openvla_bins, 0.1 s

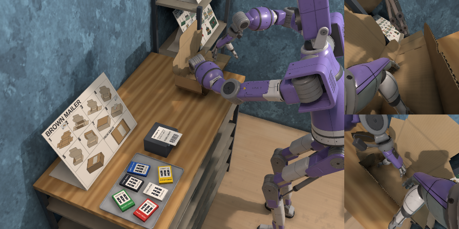R 282 -299 1971, 24 76 61, -94 4 33, 96, tips 15 -12 123, 21 105 124, 4 106 126, -12 107 122. L 134 -182 2009, 0 72 70, 2 70 -72, 96, tips 14 21 117, 21 -116 118, 5 -116 119, -13 -118 115. Base. Camera 2067, 0 -73 -68

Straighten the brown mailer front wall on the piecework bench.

123 126 130 129 138 133 255 128 128 128 128 128 128 128 128 128 128 128 128 127 127 129 128 128 128 255 129 129 128 128 128 128 128 128 128 128 128 128 128 128 128
